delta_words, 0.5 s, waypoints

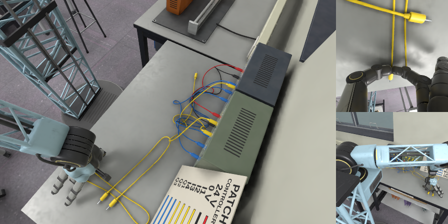R -278 699 121, -22 98 -1, -57 -14 -81, 0, tips 0 -11 159, 30 118 163, 0 7 161, -30 119 162. Camera 712, 2 89 46, 100 -3 0

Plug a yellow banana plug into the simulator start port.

R right 1 up 17t500508495i500488508m500487492r500490508
